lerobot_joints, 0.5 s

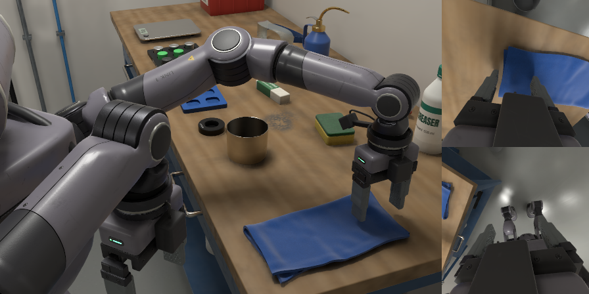R joints 113 3 -80 89 -66 101 -90, 339 34 1013, 0 0 -100, 0 -100 0, 94. L joints -59 137 49 60 119 -84 -34, 546 423 918, 3 -1 -100, -66 -75 -1, 70. Torso joints 256. Camera 604 -294 1464, -38 75 -53, 90 44 -2
{"right_j1.pos": 113.4, "right_j2.pos": 3.0, "right_j3.pos": -79.7, "right_j4.pos": 88.8, "right_j5.pos": -66.4, "right_j6.pos": 101.1, "right_j7.pos": -89.7, "right_grip.pos": 100, "left_j1.pos": -59.3, "left_j2.pos": 136.6, "left_j3.pos": 48.6, "left_j4.pos": 59.9, "left_j5.pos": 118.9, "left_j6.pos": -83.6, "left_j7.pos": -33.9, "left_grip.pos": 75, "t1.pos": 255.7}

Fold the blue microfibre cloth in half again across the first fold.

{"right_j1.pos": 113.4, "right_j2.pos": 3.0, "right_j3.pos": -79.7, "right_j4.pos": 88.8, "right_j5.pos": -66.4, "right_j6.pos": 101.1, "right_j7.pos": -89.7, "right_grip.pos": 100, "left_j1.pos": -59.7, "left_j2.pos": 138.7, "left_j3.pos": 49.5, "left_j4.pos": 52.9, "left_j5.pos": 120.3, "left_j6.pos": -87.0, "left_j7.pos": -37.9, "left_grip.pos": 64, "t1.pos": 255.7}
